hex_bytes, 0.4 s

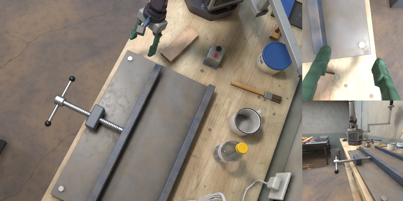R 29 924 445, -24 91 -33, -69 8 72, 72. Camera 1949, 6 96 26, 100 -6 0

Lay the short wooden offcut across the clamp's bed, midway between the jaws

3466107C27644777DC467
